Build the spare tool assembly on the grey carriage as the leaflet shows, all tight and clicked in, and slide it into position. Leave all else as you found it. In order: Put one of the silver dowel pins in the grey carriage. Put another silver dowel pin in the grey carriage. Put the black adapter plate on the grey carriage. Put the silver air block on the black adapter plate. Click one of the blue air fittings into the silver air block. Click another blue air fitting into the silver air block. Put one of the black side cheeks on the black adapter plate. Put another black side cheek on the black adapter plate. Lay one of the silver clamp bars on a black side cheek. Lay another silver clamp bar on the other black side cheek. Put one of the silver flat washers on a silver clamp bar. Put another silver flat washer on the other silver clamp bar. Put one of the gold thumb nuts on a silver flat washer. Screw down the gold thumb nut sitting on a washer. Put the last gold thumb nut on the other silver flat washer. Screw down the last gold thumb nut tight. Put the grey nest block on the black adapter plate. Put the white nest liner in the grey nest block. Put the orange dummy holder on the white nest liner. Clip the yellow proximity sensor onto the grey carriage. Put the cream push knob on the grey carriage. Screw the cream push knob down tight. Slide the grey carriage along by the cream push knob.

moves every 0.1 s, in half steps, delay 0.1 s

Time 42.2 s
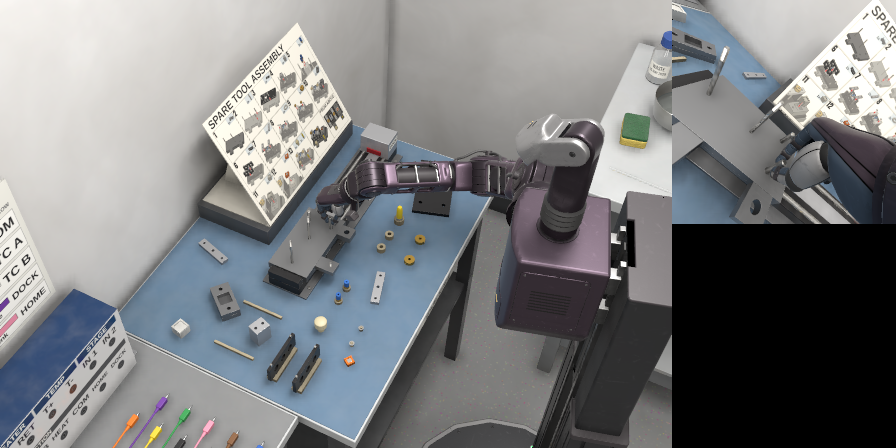C549 R492865569500600503411498546000t513530604i514547606m505538555r491535548l482535544e580829567

Rt500496500i499504500
Rt500494500i499507500m500500502r500500501l500500501
Ri499506500m500501503r500498503l500499503
Rt500497500m500499505r500499505
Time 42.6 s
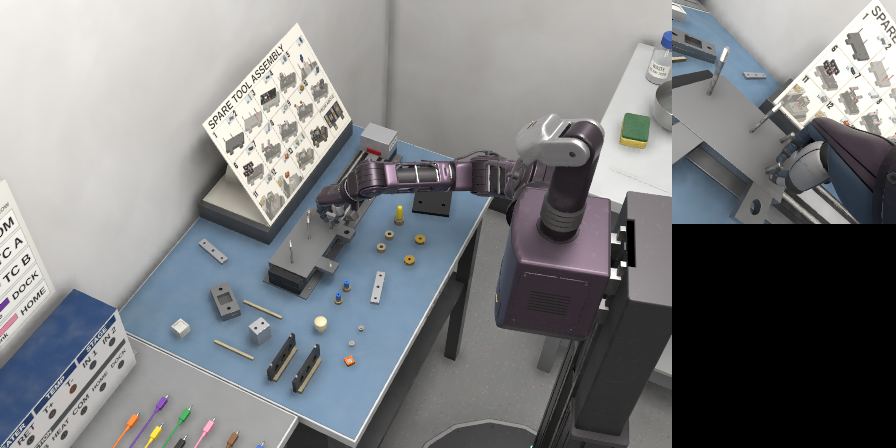C549 R492865569500600503411498546006t513526604i513552606m505538556r491535549l482535545e580829567

Rm500499504l501498503
Rm500500502r500500503l501499502
Rm500500502l500499502
Rr500500502
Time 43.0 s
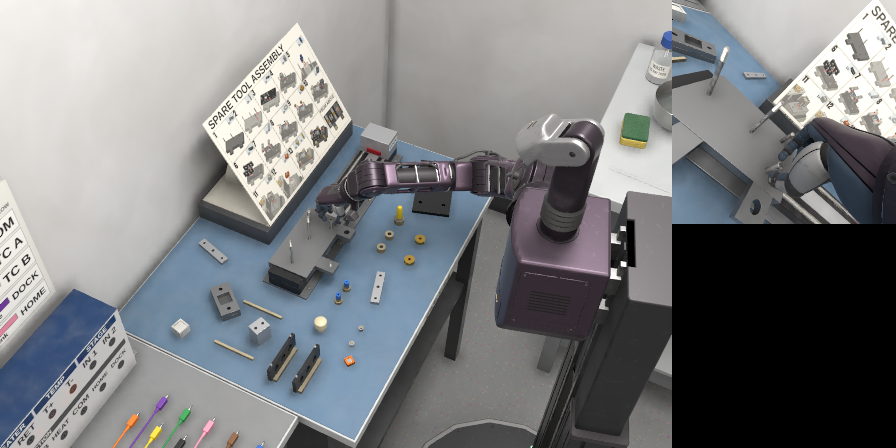C549 R492865569500600503411498546009t513524604i513555605m505537561r491534555l482533549e580829567

Rm500499502l500500501
R502496499
R502490499
R502478499l500500501
R499466498e497484512
R499468498e496480515
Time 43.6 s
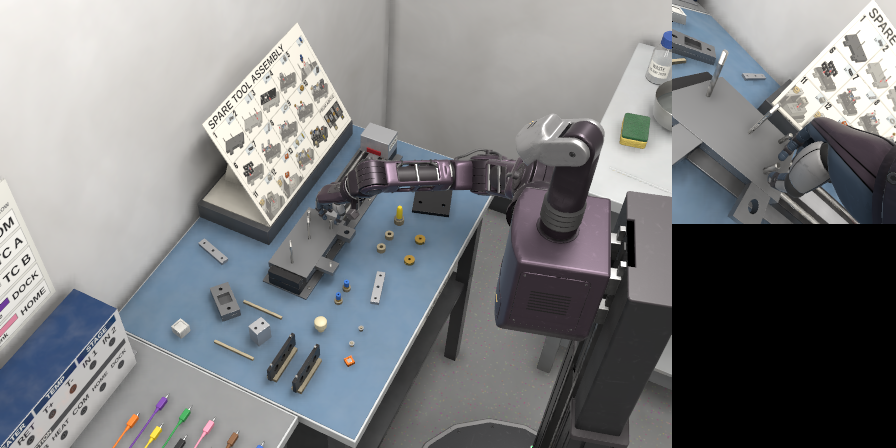C549 R492862569500600503411498546009t513524604i513555605m506536562r491534555l482533550e580827568

Re498486511
hold
hold
hold
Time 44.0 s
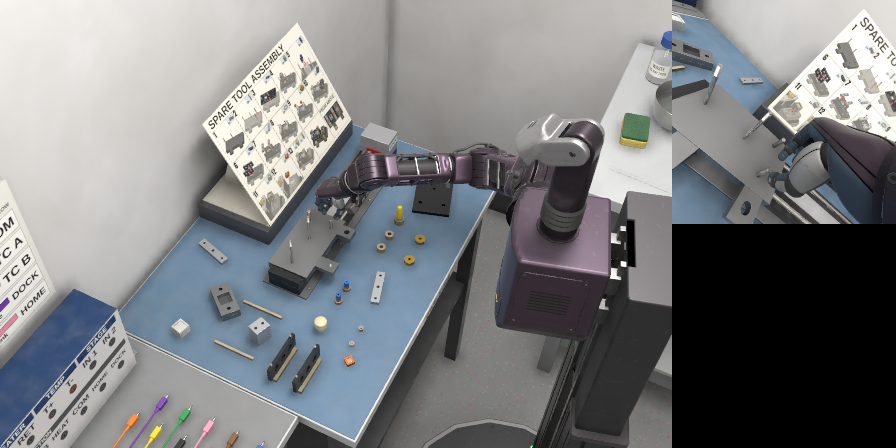C549 R492859569500600503411498546009t513524604i513555605m506536562r491534555l482533550e579826570

hold
Rt500499500i500502500m500500501
Rt500492502i500510502m499501510
Rt500480502i503522502m498509527
Rt500471500i505525500m498533539
Rt500473498i505523497m500550532
Rt500483497i505514497m501540516
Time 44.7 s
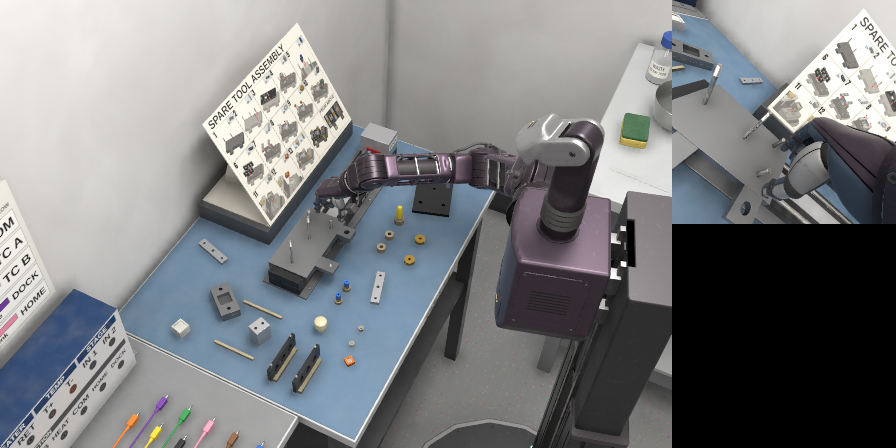C549 R492860569500600503411498546053t513501606i516579607m503554598r491534555l482533550e579826570

Rm502524502
Rm501510499
hold
R512500506500506500500t500511501i500486501m500488500e510490510
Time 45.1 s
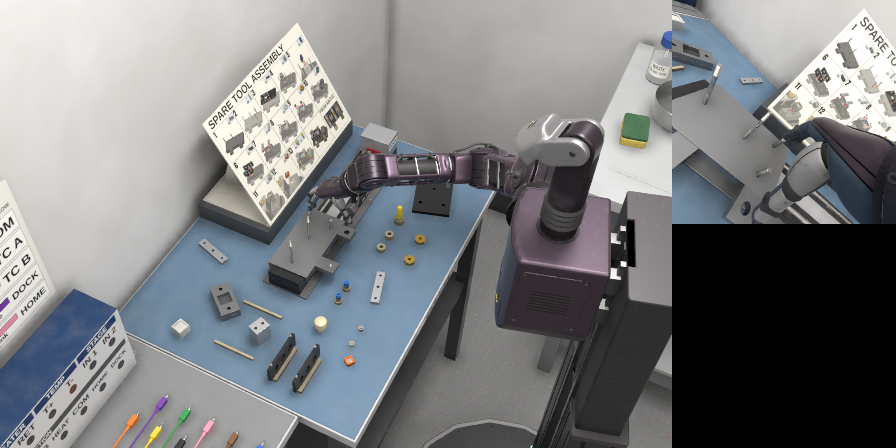C549 R492860569500600503411498546081t513490603i520589604m505589605r491534555l482533550e579826570

R529504523500516500500t500516501m500487500e527476523
R552510544500526500500i500487500m500488500e544472527
R571516560497536500500t500503500i500501500m500499500
R586518571497544500500t500506500i500497500m500495500r500500499l501500499
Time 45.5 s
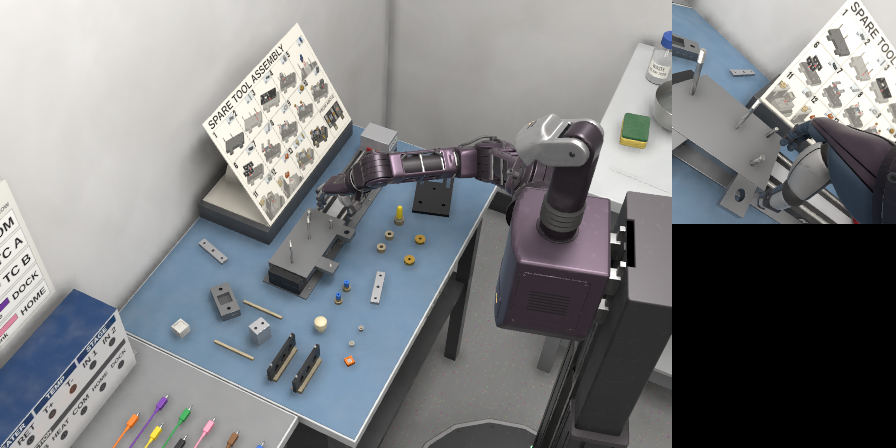C549 R501862577500600502420499560058t513504604i520575605m505576605r491534555l482533550e587821574

R595520579500548500500t500504500i500496500m500495500r501500500l501500500
R601520585500552500500t500504500i500496500r500500501
R601522587499554498500i501500500m500499500r500500501
R602522589499554498500t500507500i500498500m500497500r500500499l500500499
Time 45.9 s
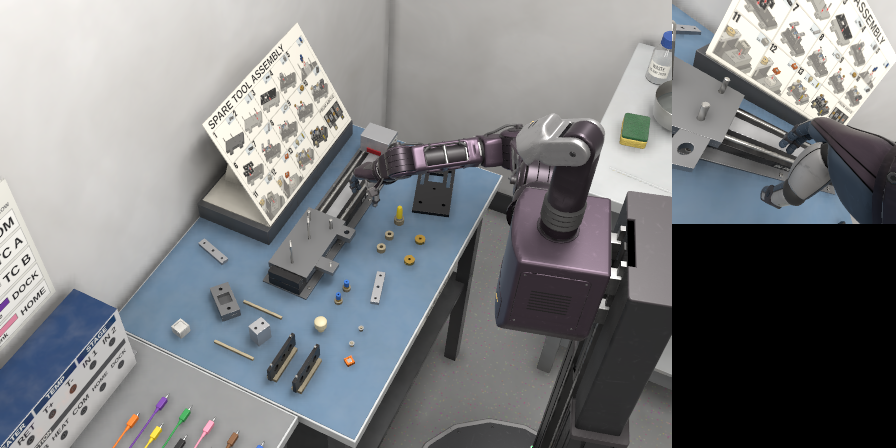C549 R518865591500600501442499581051t513508605i520572605m505571605r492534556l483533550e602815577

R601522587499554498500t500502500i500499500m500499500r500500499l500500499
R602522586499554498500t500499500l499500500
R600522586500552500500r500500501l500500501
R596522581500550500500e534490495
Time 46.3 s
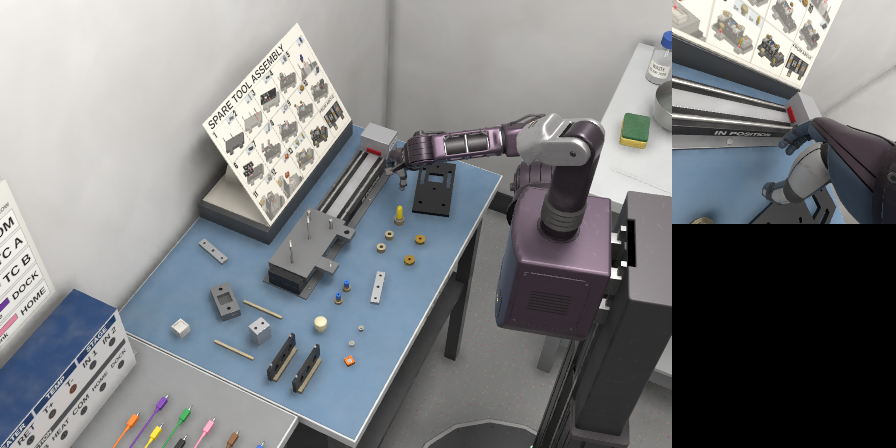C549 R538870609500600499475501597048t513510605i520571605m505570605r492534555l482533550e612811577

R587520572500544500500
R576518563500540497500
R563518553500534497500
R547522540500528500500
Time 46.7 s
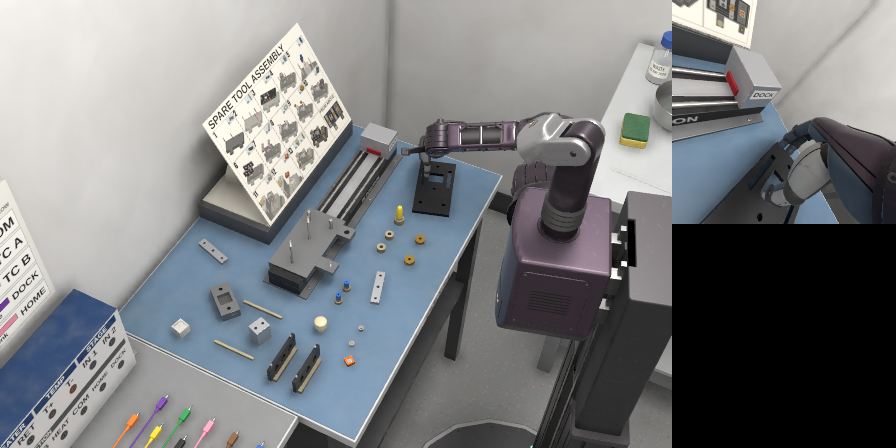C549 R555874623500600498504502600049t513509605i520571606m505570605r492534556l482533550e616811576

R534528527500522500500
R519524513502516499500
R508514504502508499500
hold
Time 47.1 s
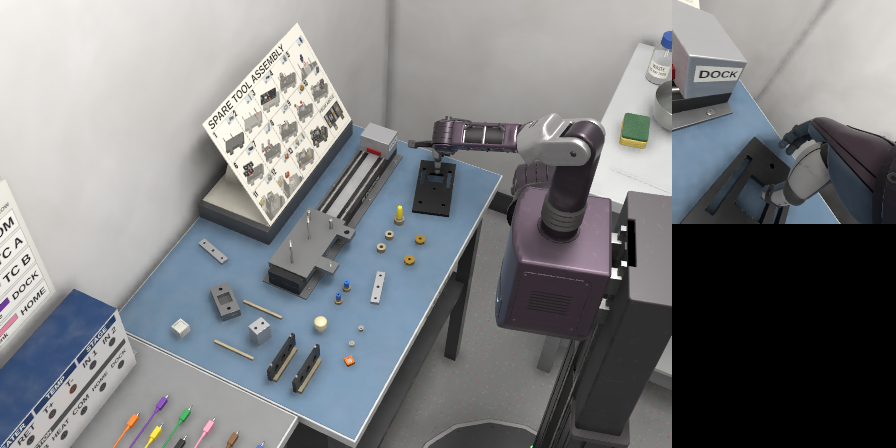C549 R561878629500600498518502598049t513508605i520571606m505570605r492534556l482533550e615814575

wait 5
R499498498
hold
R497498500
hold
hold
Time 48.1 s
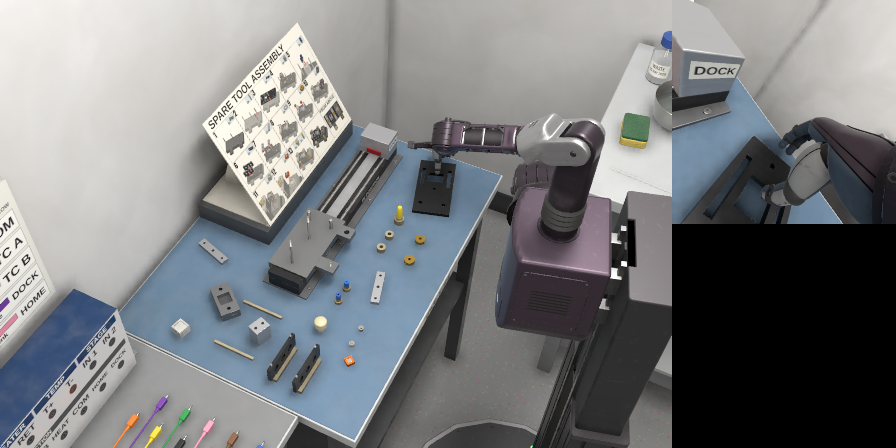C549 R561879629500600499518501598049t513508605i520571606m505570605r492534556l482533550e614814575

hold
R500510497
R500522497
R500524497
R499518498
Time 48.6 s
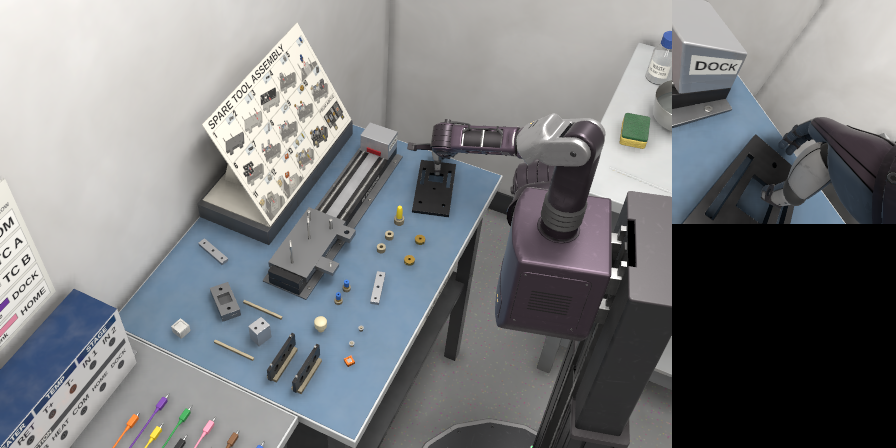C549 R561881629500600499518501598050t513508605i520571606m505570605r492534556l482533550e614816574

R499512498
R499508498
hold
hold
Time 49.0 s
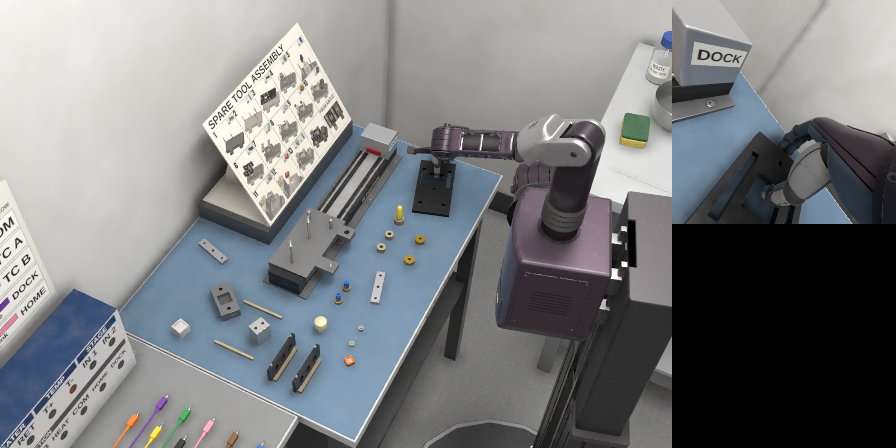C549 R561883629500600499518501598049t513508605i520571605m505570605r492534556l482533550e613817574

Rt500505500i500495500m501495501
R500506497m501495500
hold
Rt500499500i500495500m500495500
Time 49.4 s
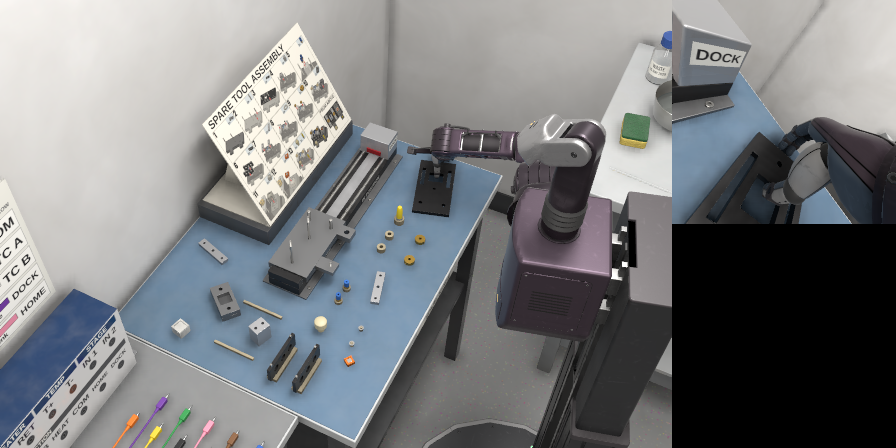C549 R561883629500600500518500598044t513511605i520569605m506566605r492534556l482533550e613817574

Rt500499500m500495500
Rm500495500
Ri500495500m499500500
Ri500495500m500501500
Ri500495500
hold
Ri500495500
hold
Ri500495500
Rt500508499i500496499m500497499
Rt502526495i499487498m499489497r500500498l500500498
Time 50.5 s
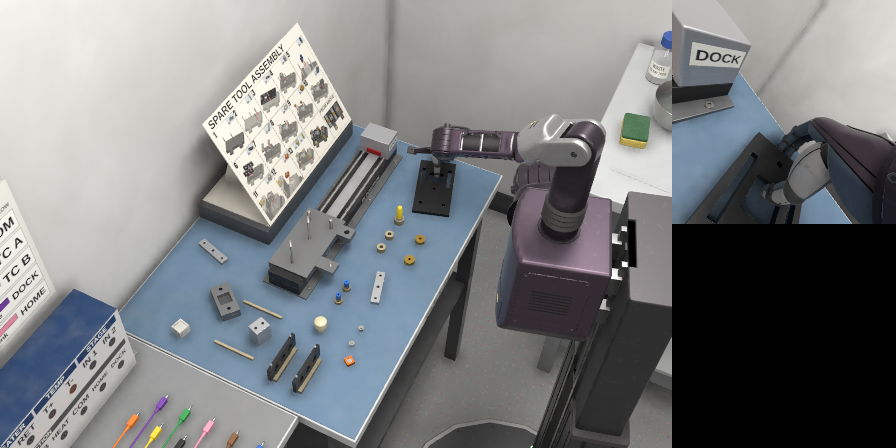C549 R561883629499600500519500598041t512512604i520566605m506564605r492534556l482533550e613817574

Rt504540486i498479495m499481493
Rt505542482i498478494m499478491r500500497
R500502497t505543482i498477494m499476491l501500498
R500498497i498476493r500500498
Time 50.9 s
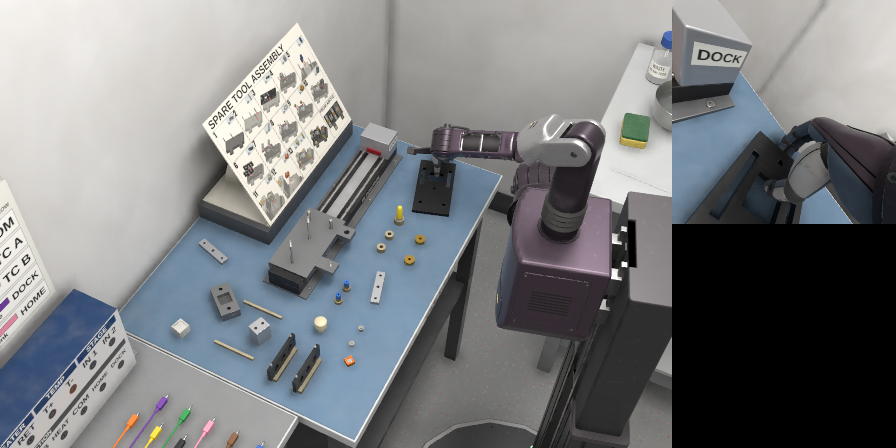C549 R561883629499600500518500598036t513515604i520564605m505564605r492534553l482533548e613817574

R500492497t505542481r500500498l501500498
R499484496r500500498l500500498
R499476496
R498474497i497478494r500500498l500500498
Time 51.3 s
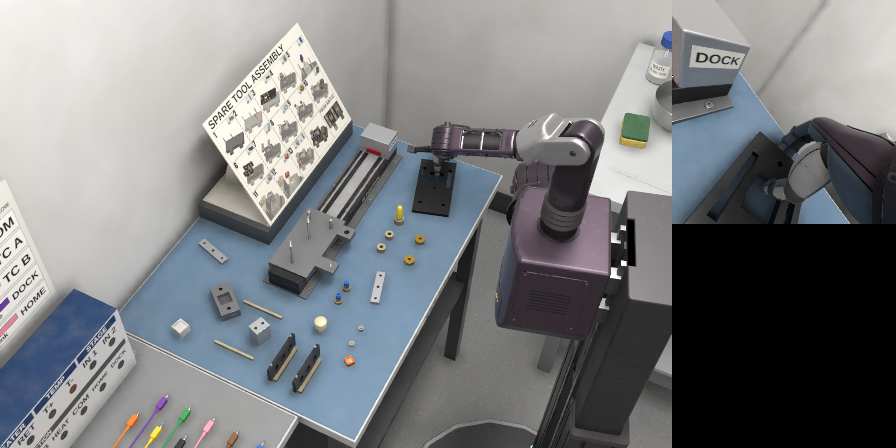C549 R561880629500600499519501598036t513514605i521563605m504562605r492533551l482533546e614815574

R499476498
R499480498t504544480r500500498l500501498
R500486497e500486507
hold
